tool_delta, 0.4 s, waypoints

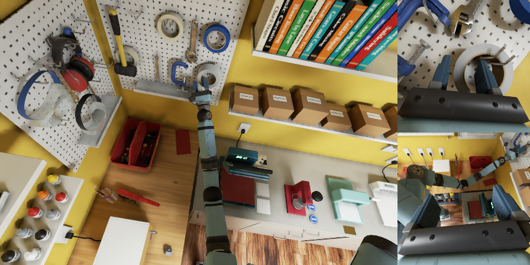R 537 364 113, -85 48 24, 15 -22 96, 94. L 88 683 735, -18 -50 85, 88 -47 -8, 45. Camera 1305, 10 84 53, 99 -12 0

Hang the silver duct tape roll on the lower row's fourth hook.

R500499499 L547493423500500500537
